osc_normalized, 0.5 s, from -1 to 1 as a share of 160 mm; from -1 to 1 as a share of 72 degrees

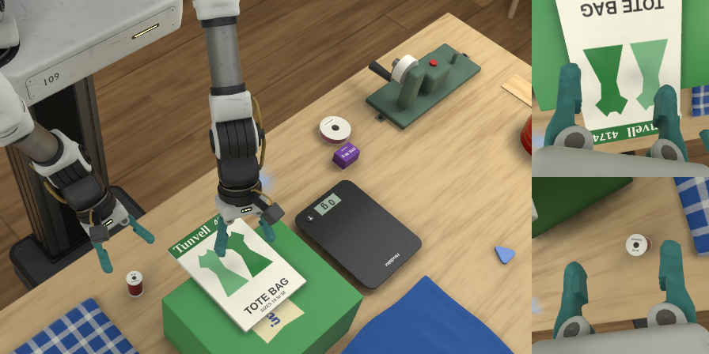R 407 -158 113, 58 13 -81, -10 -97 -22, 72. L 563 -29 202, 37 -14 -92, -36 -93 0, 72. Camera 949 -476 1149, -38 47 -79, 69 72 9

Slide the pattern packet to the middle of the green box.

[-0.025, -0.034, -0.114, -0.136, 0.174, 0.123, -1.00, 0.040, -0.094, -0.125, -0.002, -0.012, -0.015, -1.00]
